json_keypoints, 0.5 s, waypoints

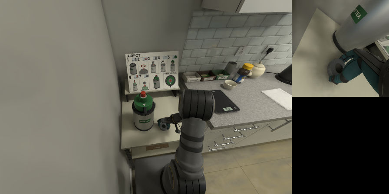R 377 -30 795, 0 0 -100, 57 82 -1, 52, tips 13 6 105, 18 70 105, 3 71 105. Base. Camera 20 148 1480, 70 -9 -71, -13 -99 0
{"arm": {"points": [377.7, -29.4, 915.3, 356.7, -59.3, 795.6, 397.6, -0.4, 795.1], "thumb": [13.3, 6.5, 104.7], "index": [17.7, 70.5, 105.4], "middle": [3.1, 71.0, 105.1]}, "base": [0.0, 0.0, 0.000]}

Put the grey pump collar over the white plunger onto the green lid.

{"arm": {"points": [380.1, -23.8, 1115.8, 371.1, -51.0, 995.8, 388.8, 3.1, 995.7], "thumb": [13.9, 20.4, 103.7], "index": [17.9, 62.0, 104.5], "middle": [3.3, 64.8, 104.4]}, "base": [0.0, 0.2, 0.000]}
